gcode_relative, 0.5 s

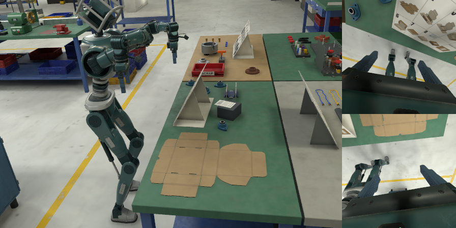R 260 -522 407, 0 0 -100, 0 -100 0, 110. L 464 127 314, 0 0 -100, 0 -100 0, 110. Base. Camera 599 -1954 986, -8 88 -46, 100 5 -8

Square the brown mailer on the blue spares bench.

M100 (base) 17.3 -80.0 -1.5
